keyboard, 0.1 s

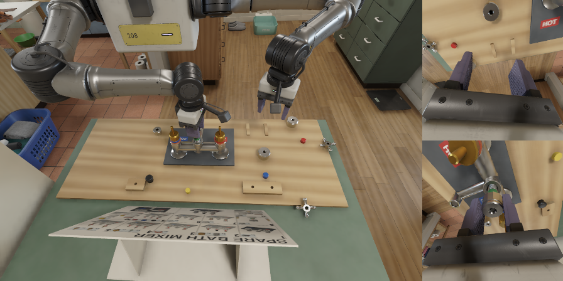R -71 483 434, 0 100 0, -29 0 -96, 32. L 164 436 459, 0 100 0, -89 0 46, 60. Base. Camera 1485, -4 78 62, 100 5 0

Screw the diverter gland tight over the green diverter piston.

R> f2 x4
